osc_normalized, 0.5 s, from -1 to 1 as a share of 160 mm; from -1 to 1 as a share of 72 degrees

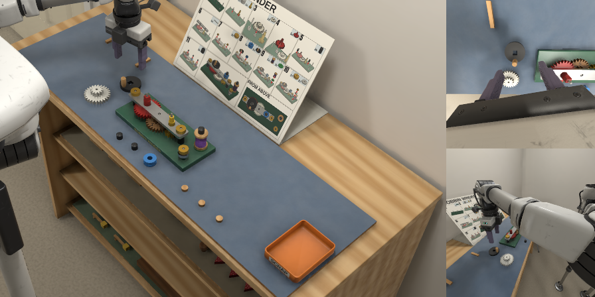R 690 162 116, 0 0 -100, 18 -98 0, 69. Base. Camera -184 -929 1235, 53 45 -72, 69 -72 5

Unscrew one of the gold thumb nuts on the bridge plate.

[-0.106, -0.192, 0.020, 0.002, 0.001, -0.266, -0.05, 0.000, 0.000, 0.000]
